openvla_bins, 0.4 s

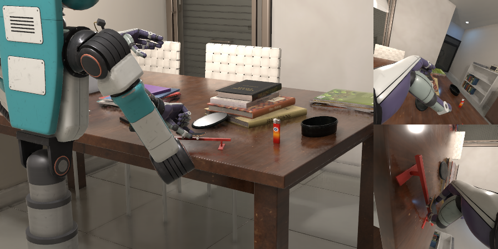R 9 29 2014, 77 64 3, 19 -27 94, 8, tips 15 26 122, 15 66 123, 7 32 70, -8 29 64, -17 31 56. L -116 -257 2065, 86 46 -22, -47 53 -71, 93, tips 15 10 122, 21 -103 119, 4 -105 123, -13 -106 119, -28 -102 98. Camera 611, -3 -96 -27

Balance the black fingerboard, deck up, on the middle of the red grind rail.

128 128 128 128 128 128 28 127 119 130 127 135 129 128 128 128 127 128 129 128 129 127 128 128 128 128 128 128 255 128 128 128 128 128 128 128 128 128 128 128 128 128 128 128
